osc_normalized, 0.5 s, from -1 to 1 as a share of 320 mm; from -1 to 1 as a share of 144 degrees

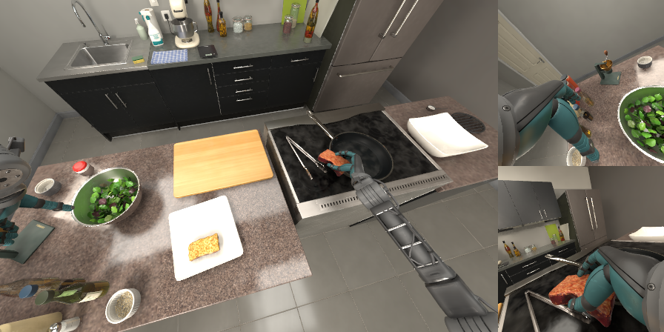R 616 -397 162, 65 45 -61, 68 -70 21, 51, tips 16 12 125, 21 73 125, 3 83 126, -13 84 122. L 353 502 351, 2 -1 -100, 43 -90 1, 96, tips 15 12 123, 21 -106 124, 4 -106 125, -13 -107 122. Base. Head -3 58. Camera 228 -3 765, 52 -2 -85, -4 -100 0

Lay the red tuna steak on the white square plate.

[-0.125, 0.350, -0.017, 0.003, -0.002, 0.081, 0.25, 0.000, 0.000, 0.000, 0.000, 0.000, 0.000, 0.000, 0.000, 0.000, 0.000, 0.000, 0.000, 0.000, 0.000, 0.000, 0.000, 0.000, 0.000, -1.00, 0.000, 0.000, 0.000, 0.000, 0.000, 0.000, 0.000, 0.000, 0.000, 0.000, 0.000, 0.000, 0.000, 0.000, 0.000, 0.000, 0.000]
